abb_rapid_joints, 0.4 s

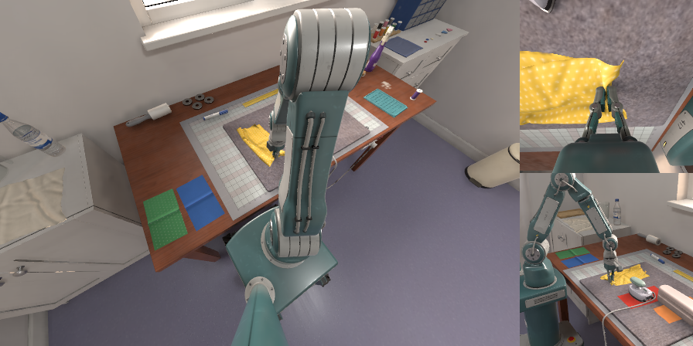R joints 30 20 133 0 27 60, 331 -176 33, 0 0 -100, -100 0 0, 2. Base. Camera -3 119 665, 41 -26 -87, -54 -84 0
MoveAbsJ [29.7,20.4,132.8,0.4,26.9,60.0], vmax, fine, tool0;
g_MoveTo 2.3;
Set_base [0.0,0.0,0.0];

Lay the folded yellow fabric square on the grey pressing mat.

MoveAbsJ [29.8,20.4,132.8,0.3,26.9,60.1], vmax, fine, tool0;
g_MoveTo 42.4;
Set_base [0.2,0.0,0.0];
